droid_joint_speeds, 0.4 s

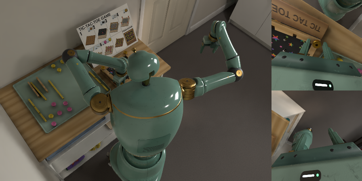R joints 82 88 -39 103 -154 160 -44, 405 -510 204, 0 0 -100, -17 -99 0, 75. L joints 123 27 -106 134 121 -87 -8, 355 81 59, 0 0 -100, -66 75 0, 42. Torso joints 191. Base. Camera -499 257 1386, 50 -17 -85, -23 -97 5

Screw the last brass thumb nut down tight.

[0.00, 0.00, 0.00, 0.00, 0.00, 0.00, 0.00, 0.32, 0.00, 0.00, 0.00, 0.00, 0.00, 0.00, 0.00, 0.65, 0.000, 0.000, 0.000, 0.000]
